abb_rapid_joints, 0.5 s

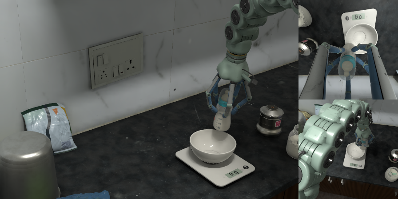R joints 17 19 0 16 -3 16 -46, 609 -200 181, 17 -9 -98, 86 51 10, 44, tips 0 -27 191, 26 -9 191, 17 23 191, -17 23 191, -27 -9 191. Torso joints 306. Camera -272 813 884, 70 -55 -46, -61 -79 4
MoveAbsJ [17.3,19.2,0.5,15.9,-3.4,15.8,-46.1], vmax, fine, tool0;
g_MoveTo 43.7;
Set_thumb [0.0,-27.0,191.3];
Set_index [26.3,-8.5,191.2];
Set_middle [16.9,23.3,191.1];
Set_ring [-16.7,22.9,191.1];
Set_little [-26.9,-8.7,190.8];
Set_torso [305.8];

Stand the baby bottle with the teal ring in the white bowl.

MoveAbsJ [14.6,18.7,-1.5,18.6,-1.8,13.0,-40.6], vmax, fine, tool0;
g_MoveTo 28.6;
Set_thumb [0.0,-12.0,186.7];
Set_index [7.1,-2.8,184.8];
Set_middle [3.9,5.6,183.9];
Set_ring [-3.9,5.7,184.3];
Set_little [-8.7,-2.0,185.0];
